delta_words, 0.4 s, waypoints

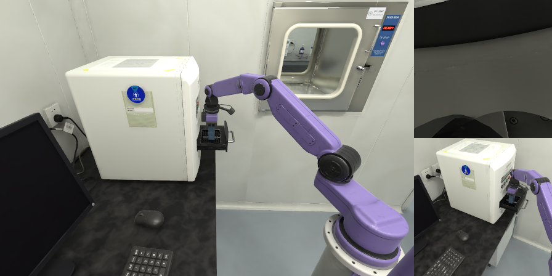R 21 479 824, 0 100 0, 3 0 100, 22. Camera 660, 0 51 86, 100 0 0

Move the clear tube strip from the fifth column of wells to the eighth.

R left 1 close 15
